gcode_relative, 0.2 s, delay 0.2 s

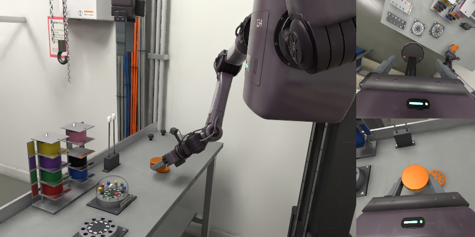R 369 -441 863, 67 -37 -64, -48 -88 0, 66. L 443 -30 1364, 0 0 -100, 0 -100 0, 110. Base. Camera 312 738 1424, -1 -96 -29, -100 -1 6

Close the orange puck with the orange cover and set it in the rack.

T1 G91 G1 X-7.0 Y-24.3 Z-11.2 A0.0 B0.0 C0.0 S55.9
T2 G91 G1 X-0.1 Y-0.3 Z0.0
